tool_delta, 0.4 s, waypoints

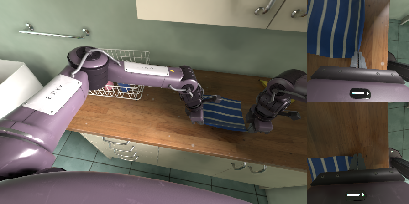R 445 572 254, 18 98 -7, -24 -3 -97, 3. L 226 571 298, 44 89 -10, -19 -2 -98, 2. Camera 621, 0 81 58, 100 0 0

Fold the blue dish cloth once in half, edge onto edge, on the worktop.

R513562462497501492502 L520566465497500495498
